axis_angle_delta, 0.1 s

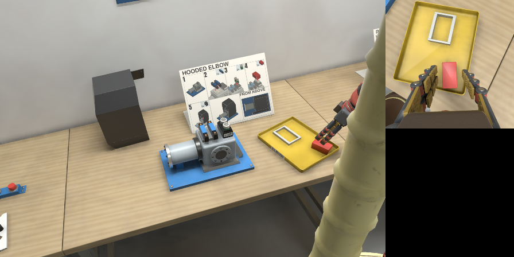R 786 -73 89, 24 31 -92, 78 -62 -1, 56. Base. Camera -212 300 969, 76 13 -64, 10 -99 -9

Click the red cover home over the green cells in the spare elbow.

position: 0.0 -0.1 -0.3; rotation: -0.64 -0.53 -0.56 0.5
base: 0.0 0.0 0.0
